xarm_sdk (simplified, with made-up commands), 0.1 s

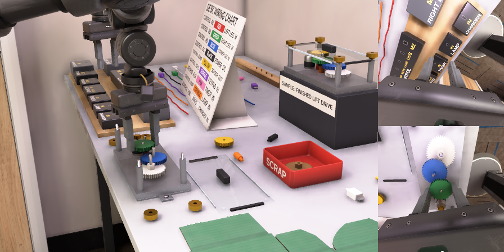R 440 -214 867, 1 0 -100, -97 -23 -1, 47. L 434 192 954, 0 0 -100, -94 -33 0, 35. Base. Camera 251 -1207 1272, 27 90 -35, 95 -30 -3
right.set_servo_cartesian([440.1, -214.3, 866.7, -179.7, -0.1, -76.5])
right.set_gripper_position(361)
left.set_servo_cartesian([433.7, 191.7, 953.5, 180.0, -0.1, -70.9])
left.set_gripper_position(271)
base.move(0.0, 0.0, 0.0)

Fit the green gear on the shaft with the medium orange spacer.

right.set_servo_cartesian([440.3, -214.3, 863.6, -179.7, -0.1, -76.5])
right.set_gripper_position(301)
left.set_servo_cartesian([433.5, 191.7, 953.5, 180.0, -0.1, -70.9])
base.move(0.1, 0.0, 0.0)
